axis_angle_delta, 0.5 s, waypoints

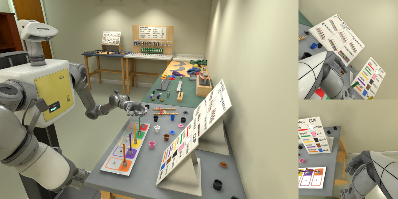R 477 -383 221, -27 64 -72, 84 -21 -50, 47, tips 13 19 134, 25 82 136, 7 82 135, -10 43 71. L 509 126 118, 44 -89 -10, -89 -45 0, 29, tips 15 -21 123, 16 -85 127, 7 -47 80, -11 -44 71. Base. Camera 760 -677 579, -21 89 -40, 97 23 1

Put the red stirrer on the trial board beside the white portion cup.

right position: 0.0 0.0 0.0; gripper: 4.7; thumb: 0.0 0.0 0.0; index: 0.0 0.0 0.0; middle: 0.0 0.0 0.0; ring: 0.0 0.0 0.1
left position: 0.0 0.0 -0.1; rotation: -0.84 -0.54 -0.06 0.2; gripper: 1.6; thumb: 0.1 -0.7 -0.1; index: 0.2 1.4 -0.3; middle: 0.0 0.0 0.0; ring: 0.0 0.0 0.0
base: 0.0 0.0 0.0
